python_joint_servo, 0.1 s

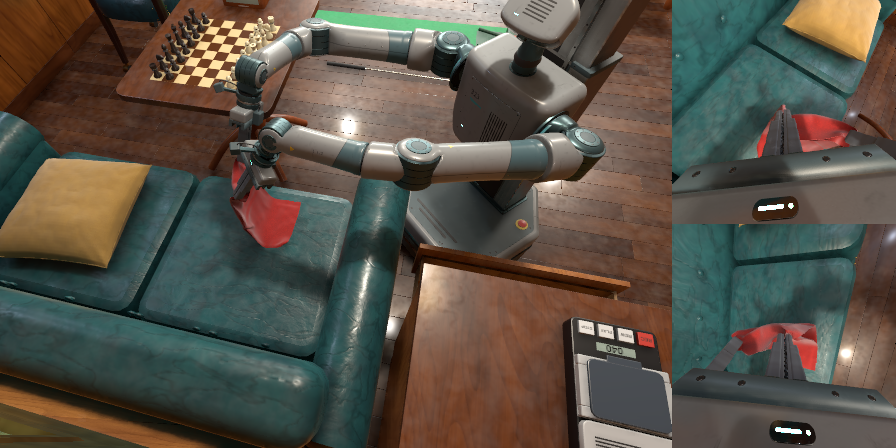R joints 90 49 -72 85 -98 79 83, 772 -337 713, 44 19 -88, -63 -63 -46, 2. L joints 101 -17 -100 36 87 -61 54, 838 -223 707, 54 -22 -81, -11 -98 19, 2. Torso joints 317. Camera 885 471 1604, -22 -44 -87, -85 52 -5
right.servo_j([1.574, 0.860, -1.265, 1.486, -1.707, 1.382, 1.449])
right.gripper.move(0.002)
left.servo_j([1.768, -0.299, -1.744, 0.626, 1.525, -1.056, 0.947])
left.gripper.move(0.002)
torso.move(0.317)

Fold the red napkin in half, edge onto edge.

right.servo_j([1.603, 0.865, -1.258, 1.576, -1.703, 1.424, 1.535])
right.gripper.move(0.000)
left.servo_j([1.801, -0.295, -1.707, 0.603, 1.573, -1.152, 0.891])
left.gripper.move(0.000)
